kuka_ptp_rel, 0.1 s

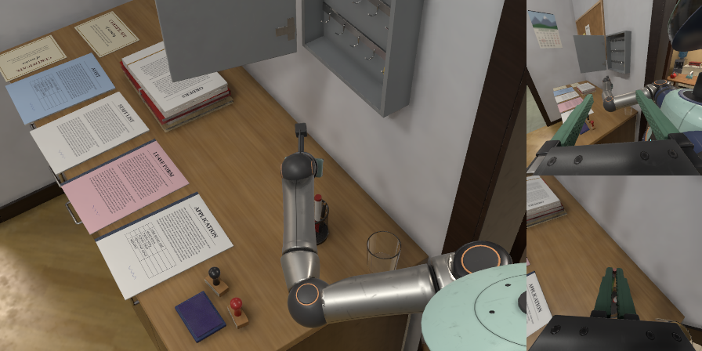R joints 76 -17 79 97 93 54 11, 412 -601 1021, 2 -71 -70, -100 -5 2, 7. L joints 57 28 14 133 -67 86 15, 270 111 1347, 12 -99 -7, -99 -13 5, 80. Torso joints 381. Camera 221 444 2206, 18 -63 -75, -97 -22 -6

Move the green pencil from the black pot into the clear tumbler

R: PTP_REL {A1 2.40, A2 0.73, A3 -1.70, A4 -0.59, A5 -1.90, A6 2.09, A7 -0.79}
R: GRIP(4.1)
